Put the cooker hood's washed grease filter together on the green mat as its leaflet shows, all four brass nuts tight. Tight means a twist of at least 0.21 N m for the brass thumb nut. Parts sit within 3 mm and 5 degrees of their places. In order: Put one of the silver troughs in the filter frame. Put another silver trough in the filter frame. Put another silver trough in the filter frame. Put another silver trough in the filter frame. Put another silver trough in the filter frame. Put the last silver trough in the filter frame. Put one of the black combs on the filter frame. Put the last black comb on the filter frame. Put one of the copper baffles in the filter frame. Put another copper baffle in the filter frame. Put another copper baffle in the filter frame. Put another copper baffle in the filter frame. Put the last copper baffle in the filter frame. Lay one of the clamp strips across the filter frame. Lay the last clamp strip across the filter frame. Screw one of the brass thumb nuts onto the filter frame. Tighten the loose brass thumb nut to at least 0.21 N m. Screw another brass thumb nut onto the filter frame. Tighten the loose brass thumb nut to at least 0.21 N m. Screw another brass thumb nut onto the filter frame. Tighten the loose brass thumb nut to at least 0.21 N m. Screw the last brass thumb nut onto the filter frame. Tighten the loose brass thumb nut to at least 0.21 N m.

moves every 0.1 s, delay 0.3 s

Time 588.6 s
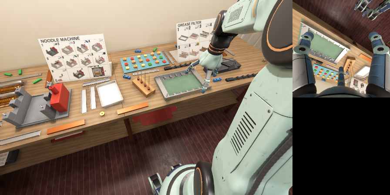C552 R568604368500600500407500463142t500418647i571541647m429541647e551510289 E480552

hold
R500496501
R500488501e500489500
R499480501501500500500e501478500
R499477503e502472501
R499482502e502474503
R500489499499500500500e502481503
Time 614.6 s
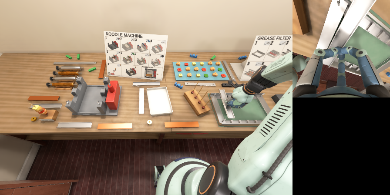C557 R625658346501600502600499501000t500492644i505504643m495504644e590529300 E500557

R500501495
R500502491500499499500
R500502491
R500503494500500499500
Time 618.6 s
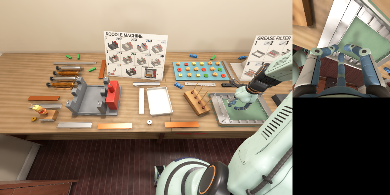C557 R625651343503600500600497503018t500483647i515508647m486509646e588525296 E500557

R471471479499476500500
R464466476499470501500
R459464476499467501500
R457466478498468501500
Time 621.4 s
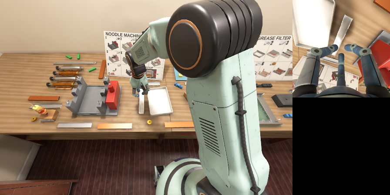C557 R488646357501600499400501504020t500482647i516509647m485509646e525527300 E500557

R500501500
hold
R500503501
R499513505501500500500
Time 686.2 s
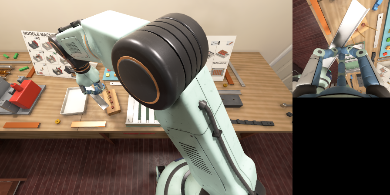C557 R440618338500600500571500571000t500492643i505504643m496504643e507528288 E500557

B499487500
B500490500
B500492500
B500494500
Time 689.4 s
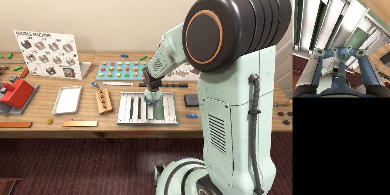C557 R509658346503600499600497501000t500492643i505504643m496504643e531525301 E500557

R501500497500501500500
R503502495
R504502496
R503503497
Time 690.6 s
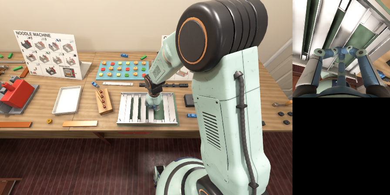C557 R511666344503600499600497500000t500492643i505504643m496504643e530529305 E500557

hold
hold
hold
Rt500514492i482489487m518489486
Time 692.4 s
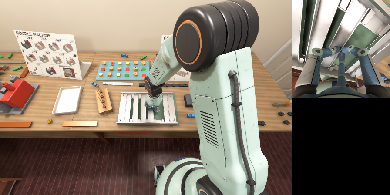C557 R511668344503600499600497500005t500488643i508506643m493506644e529530306 E500557

R500472500t500496502i505502502m494502502
R500467499t500496502i504502502m496502502
R500473499t500497501i503501501m497501501
R500482500t500498501i502501501m498501501
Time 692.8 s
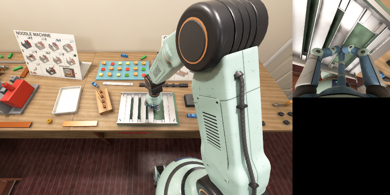C557 R511664344503600499600497500008t500488644i510506644m490507645e530527304 E500557

R500492501
R500498501
hold
hold
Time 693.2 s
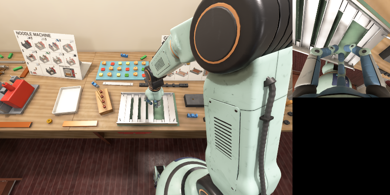C557 R511652344503600500600497500017t500483646i514508646m486508646e533521297 E500557

R513499505500495500500t500499500i501501500m499500500
R529497510500488500500
R545495515500482500500
R555493519499478500500
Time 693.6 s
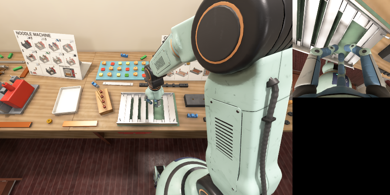C557 R511652344503600499600497500018t500483647i514508646m485509647e533521297 E500557

R558493521499476500500
R559494520499476500500
R559494520500476500500
R559495521500476500500
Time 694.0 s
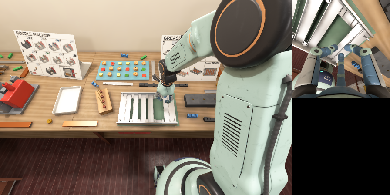C557 R529650351503600500597497525020t500482647i515509646m485509647e542520298 E500557

R560495521500475500500
R559496521500475500500
R560496521500475500500
R560497521500476500500
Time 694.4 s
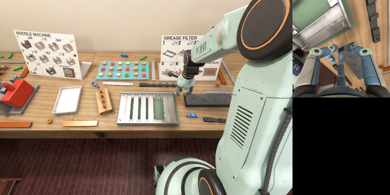C557 R554647361502600500582499558020t500482647i515509646m484509647e554521301 E500557

R559498521500476500500
R560499521500475499500
R560500521500475499500
R559501521500476500500
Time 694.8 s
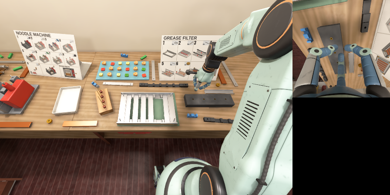C557 R577645369501600500559500581020t500482647i515509646m484509647e566526306 E500557

R555501519500477500500
R547503517501480499500
R528513510501486499500
R510522504500492500500
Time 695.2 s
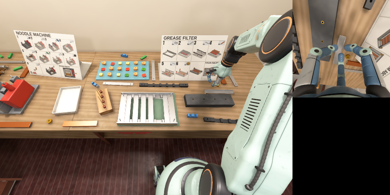C557 R603645379500600500526500597020t500482647i515509646m484509647e579535312 E500557

R500516501500496500500
R499505500501499499500
hold
hold
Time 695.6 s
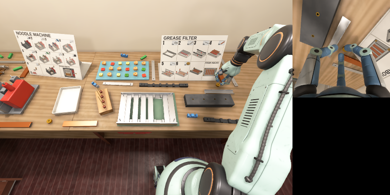C557 R619649385500600500500500600020t500482647i515509646m484509647e587545317 E500557

R509513499
R517526499
R518531499
R513529499500500500500
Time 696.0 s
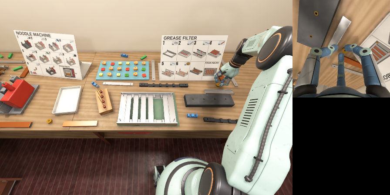C557 R619651385500600500499500600020t500482647i515509646m484509647e587545317 E500557

R507525499
R502520500500500500500
R500514500
R500510500
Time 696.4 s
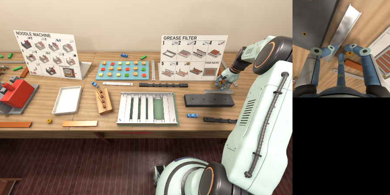C557 R626663385500600500499500600020t500482647i515509646m484509647e592554320 E500557

R500505500
hold
hold
Rt500503501i497498500m505498500
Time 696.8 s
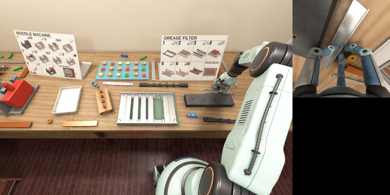C557 R626670385500600500499500600020t500482646i515509646m484509647e593558322 E500557

hold
Rt500504501i497498501m505498500
Rt500505500i496498500m503498500
Rt500501500i500499500m501499499
Rt500511493i485491490m516490489
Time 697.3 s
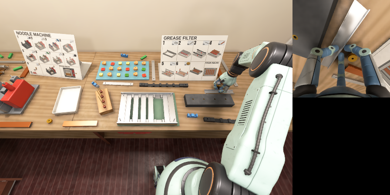C557 R627670385500600500499500600015t500484646i513508646m487507647e593558322 E500557

Rt500521486i473484477m529483476
R499500500t500525483i470482472m531481471
R499495500t500525482i470482470m530481469
R500490500t500525481i469482469m531481468
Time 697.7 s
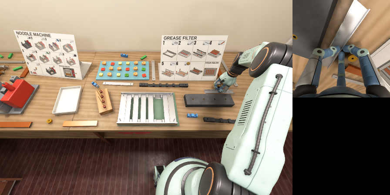C557 R627670385500600500498500600004t500490645i509505645m493505645e593558322 E500557

R500483500t500526481
R500474500m531480467
R500468500
R500467500
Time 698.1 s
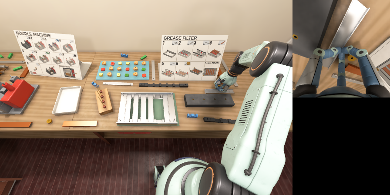C557 R626668385500600500498500600000t500492643i506504643m496504643e593557321 E500557

R500476500
R500489500
hold
hold
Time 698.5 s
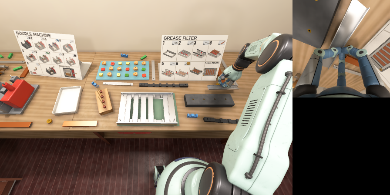C557 R626657385500600500499500600000t500492643i506504643m496504643e591549318 E500557

hold
R487498495500505500500
R472496490500512500500
R457493484500518500500
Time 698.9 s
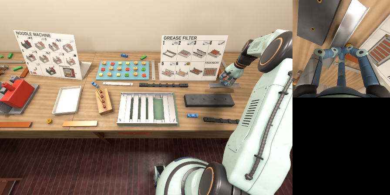C557 R626653385500600500499500600000t500492643i506504643m496504643e591548317 E500557

R447492481499522500500
R442492479499524500500
R441493479500525500500
R442493479500525500500
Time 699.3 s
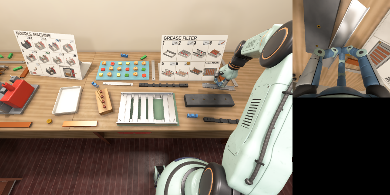C557 R613651379500600500519500598000t500492643i506504643m496504643e585541314 E500557

R443494479499524500500
R443495479499523500500
R443496479500524500500
R442498479500525500500
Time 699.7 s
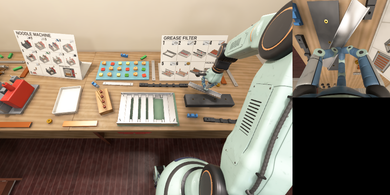C557 R587648370501600500553499585000t500492643i506504643m496504643e571528308 E500557

R442499479500524500500
R443500480500524500500
R442502479500525501500
R442504479500525501500
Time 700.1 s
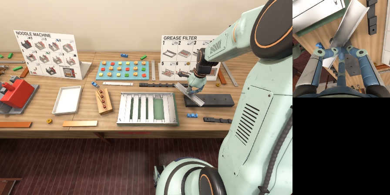C557 R563647360502600500580498560000t500492643i506504643m496504643e559521301 E500557

R444507480500524500500
R448513482500523500500
R456519484500520500500
R475524491500515501500
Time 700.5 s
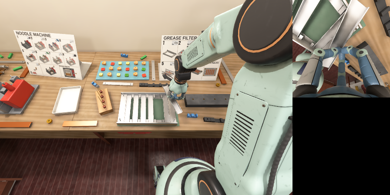C557 R538648350503600500596497528000t500492643i506504643m496504643e548518296 E500557

R491524497500509501500
R500516500500504501500
hold
R500500500
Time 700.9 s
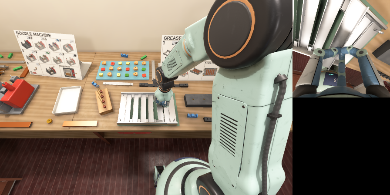C557 R523656344503600499600497502000t500492643i506504643m496504643e539521298 E500557

hold
R500500500
R500501500500501500500
R500503500500502499500
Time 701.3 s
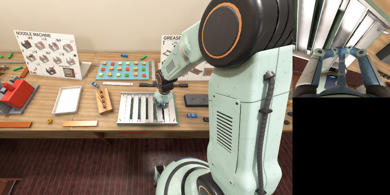C557 R523659344502600499600498500000t500492643i506504643m496504643e538523301 E500557

R500508500
R500513500
R500514500
R500512500
R500510499
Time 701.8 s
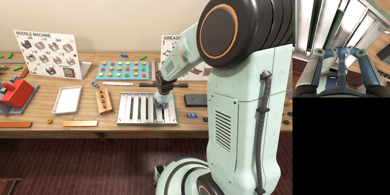C557 R523661344503600499600497498000t500492643i506504643m496504643e537524302 E500557

R500507500
R500505500
R500503500
hold
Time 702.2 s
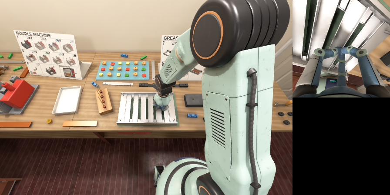C557 R523666344503600499600497498000t500492643i506504643m496504643e536527306 E500557

hold
hold
Rt500514492i482489487m518489486
Rt500501500i499500500m501500500
Rt500498500i502501500m498501500
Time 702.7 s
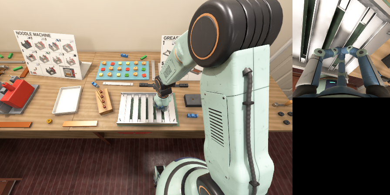C557 R523668344503600499600497498000t500492643i506504643m496504643e536528307 E500557

Rt500498499
Ri501500499m499500499
hold
hold
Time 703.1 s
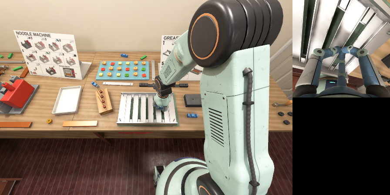C557 R523668344503600499600497498003t500490644i508505644m494506644e536528307 E500557

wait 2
R500498500
R500495500
R500491499
R500483499t500498502i502501502m495502502
R500472500t500496502i504502502m494502502
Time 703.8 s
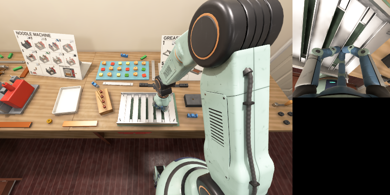C557 R523667344503600499600497498004t500489643i509506643m494506643e536528306 E500557

R500468500t500495503i505502503m493502503
R500473500i504502502m495502502
R500481500
Rt500499500
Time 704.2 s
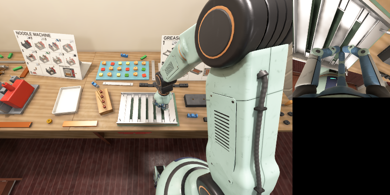C557 R523659344503600499600497498009t500487645i511506645m490507644e538523301 E500557

Rt500499500i501501500
hold
hold
R502498509500493500500t500488500i511506500m489506500
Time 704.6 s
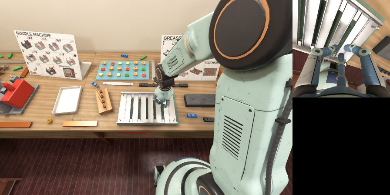C557 R523651344503600499600497498017t500484646i514508646m486509646e539519296 E500557

R503495519500485500500t500485500i513507500m487507500
R505494528499477501500
R507493535499471501500
R507493538499469501500
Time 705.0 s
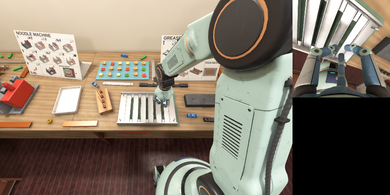C557 R523651345503600499600497502023t500480647i517510646m483510646e539519296 E500557

R507493538500469501500
R506494538500468501500
R507495537500469501500
R507497538500468501500
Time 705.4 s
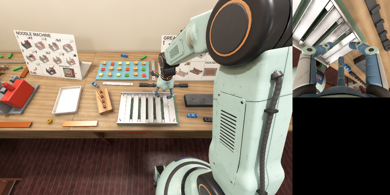C557 R525648359502600499591498541047t500468646i527516646m473516646e541523302 E500557

R507498538500469501500
R506499538501469501500
R506500537501469501500
R506504532500471500500
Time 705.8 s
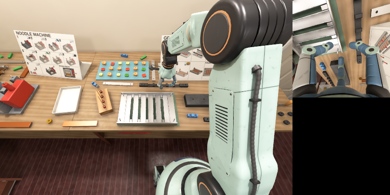C557 R528646376501600499562500578048t500468646i528516646m473516646e542529310 E500557

R505509526500474500500
R503515516501481500500
R501518505501490500500
R500512500501496500500
